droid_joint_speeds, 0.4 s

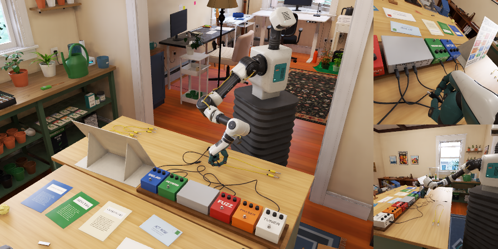R joints -6 55 106 23 -104 118, 337 -559 102, 13 5 -99, -30 -95 -9, 1, tips 19 35 106, 19 56 108, 6 45 63, -10 43 56, -22 41 51. Torso joints 430. Base. Camera 1450 -1256 1051, -79 37 -48, 43 90 0

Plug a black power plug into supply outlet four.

[-0.01, 0.01, 0.00, 0.01, 0.00, 0.01, 1.00, -0.002, 0.002, 0.001, 0.000, 0.000, 0.000, 0.000, 0.000, 0.000, 0.000, 0.000, 0.000, 0.000, 0.000, 0.000, 0.000, 0.000, 0.000, 0.000]
